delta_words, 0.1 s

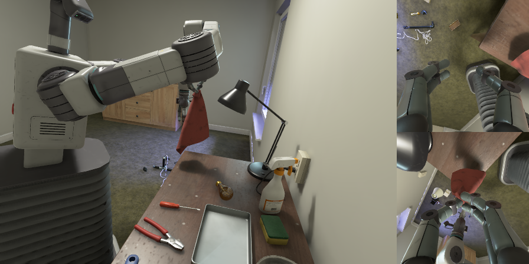R 4 150 950, 13 98 16, -87 19 -46, 0, tips 0 -8 145, 12 4 146, -12 5 146. L -60 375 1177, 0 100 0, 23 -1 -97, 49, tips 0 34 145, 12 -32 147, -12 -32 147. Camera 1297, 3 35 94, 100 -9 0

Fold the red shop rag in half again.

R right 0t500529482i500478488m500478488 L right 0 close 1t500500500i500500500m500500500
